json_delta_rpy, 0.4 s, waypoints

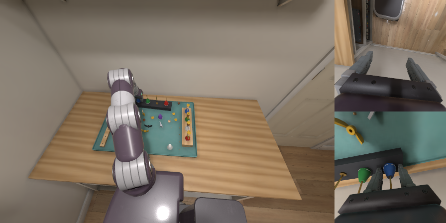R 203 -742 855, -2 -34 -94, 100 -7 0, 44. L 404 88 1074, 0 0 -100, 0 100 0, 94. Base. Head -86 52. Camera -53 -78 1588, 4 -61 -79, -100 -7 0

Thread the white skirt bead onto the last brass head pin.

{"right": {"position": {"x": -8.1, "y": 10.3, "z": 94.8}, "rotation": {"roll": 0.4, "pitch": 0.0, "yaw": 0.5}}, "left": {"position": {"x": 0.0, "y": -0.2, "z": 0.0}}, "base": {"forward": 0.0, "left": 0.1, "turn_left": 0.0}, "head": {"pan": 0.1, "tilt": 0.0}}
